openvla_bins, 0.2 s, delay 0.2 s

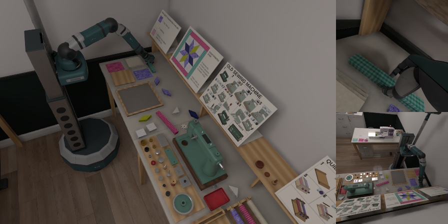R -172 -449 2006, -14 54 83, 89 -30 35, 15, tips 15 27 124, 15 69 126, 6 44 68. Base. Camera 1247, 7 -66 -75

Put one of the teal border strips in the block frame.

129 120 112 128 129 129 2 128 128 128 128 128 128 128 128 128 128 128 128
